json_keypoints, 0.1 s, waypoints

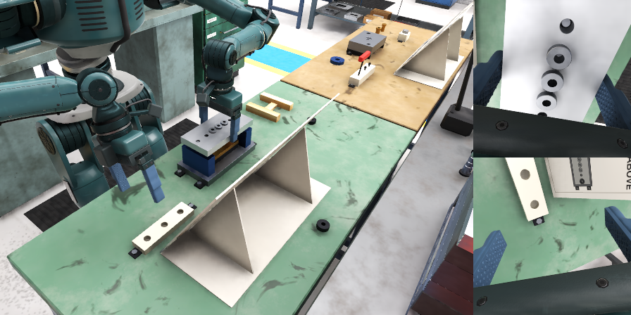R 424 -223 146, 35 0 -94, 94 -1 35, 104. L 369 88 99, 0 0 -100, -100 1 0, 90. Base. Camera 858 -526 644, -44 64 -63, 80 60 5
{"right": {"points": [381.8, -222.7, 258.7, 365.4, -222.2, 124.6, 481.6, -223.9, 167.8]}, "left": {"points": [369.2, 87.7, 218.7, 314.3, 88.2, 98.7, 424.3, 86.9, 98.8]}, "base": [0.0, 0.0, 0.000]}

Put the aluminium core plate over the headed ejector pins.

{"right": {"points": [383.2, -222.6, 259.0, 366.0, -221.5, 125.0, 482.5, -222.6, 167.4]}, "left": {"points": [369.0, 88.1, 207.2, 321.2, 87.9, 87.1, 417.2, 87.7, 87.3]}, "base": [-0.5, 0.0, -0.001]}
